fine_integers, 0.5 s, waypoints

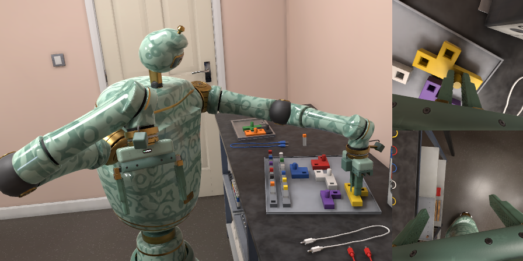R 368 -422 300, 23 -20 -95, -62 -78 1, 110. L 642 243 48, 0 -1 -100, 62 -79 1, 15. Base. Camera 854 -984 702, -52 79 -33, 85 52 -9
36818,-42220,30034,28350,-9824,4382,11000,64175,24329,4827,29600,10180,-35,1482,0,0,0

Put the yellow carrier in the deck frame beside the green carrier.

36764,-42214,30063,28350,-9825,4392,11000,58300,29258,11284,29600,10314,-32,0,10,4,0
